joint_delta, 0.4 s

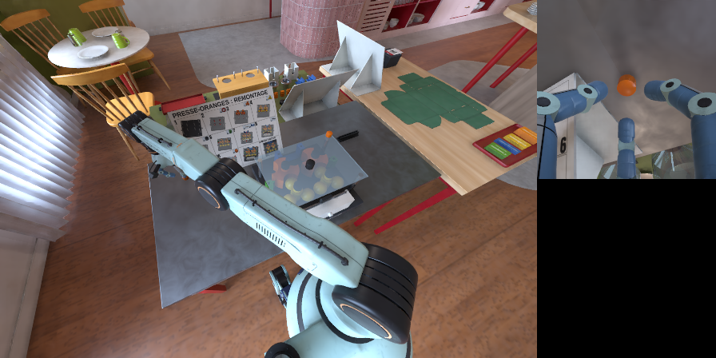R joints -33 75 13 -8 86 3, 582 367 861, 0 -7 -100, 86 51 -4, 41, tips 0 -29 147, 24 14 147, -25 14 147. Torso joints 254. Base. Camera 38 184 1488, 49 -21 -85, -38 -92 0

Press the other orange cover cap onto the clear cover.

R503494537499468501501t500501500i500500500m500500500 B500500500
